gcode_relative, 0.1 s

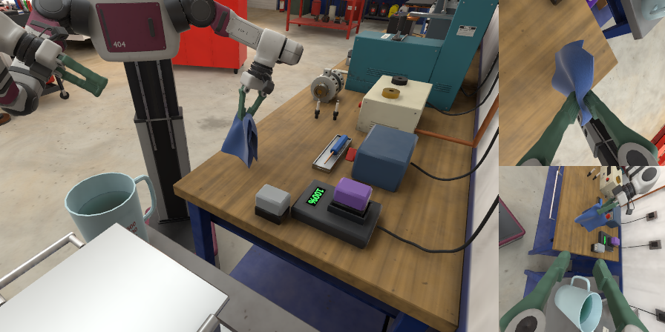R 407 -62 1198, -2 77 -63, 68 48 56, 40. L 362 301 1061, 10 -36 -93, 33 -87 37, 3. Camera 1132 156 1453, -79 16 -59, 20 98 0

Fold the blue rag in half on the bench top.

T2 G91 G1 X0.0 Y0.0 Z0.0 A0.0 B0.0 C0.0 S1.0
